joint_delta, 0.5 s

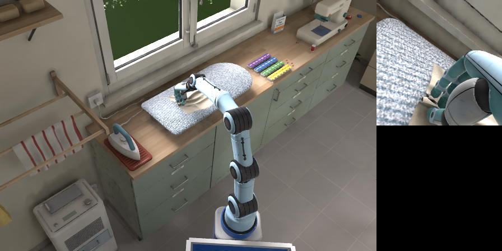R joints -27 10 7 90 18 37 -28, 848 362 293, 1 1 -100, 72 69 1, 12, tips 18 37 148, 25 73 151, 5 61 149, -14 57 145, -33 106 130. Camera -707 245 1715, 69 3 -72, 6 -100 1

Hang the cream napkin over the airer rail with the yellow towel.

R500502502502497502501488t500509500i500499499m500497500r500501500l500502500
